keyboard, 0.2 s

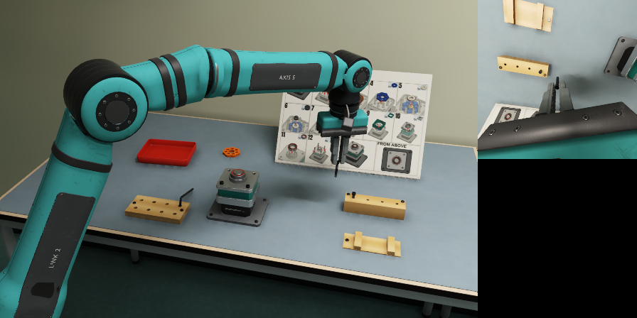R 240 598 1058, -1 100 0, -99 -1 -15, 9. Camera 749, 0 49 87, 100 1 0

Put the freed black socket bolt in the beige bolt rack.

> d26 f8 s4 e8 x9
